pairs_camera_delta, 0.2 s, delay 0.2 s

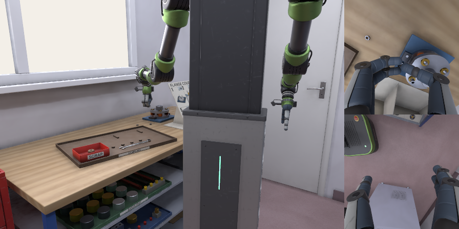R 631 55 1448, 1 97 23, 35 -21 91, 126, tips 0 -75 146, 12 74 147, -12 74 147. L -157 -51 1694, 1 97 23, 27 -22 94, 0, tips 0 8 129, 12 -8 131, -12 -8 131. Base. Camera 436, -1 -97 -23

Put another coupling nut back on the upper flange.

R: position x=+0 y=+0 z=+0 rotation rx=+0.0 ry=+0.0 rz=+0.1 | L: position x=+24 y=-11 z=+59 rotation rx=-0.2 ry=-2.9 rz=-0.8 thumb thumb_x=+0 thumb_y=-8 thumb_z=-5 index index_x=+0 index_y=+7 index_z=-4 middle middle_x=+0 middle_y=+7 middle_z=-4 | base forward=+0 left=+0 turn_left=+0.0
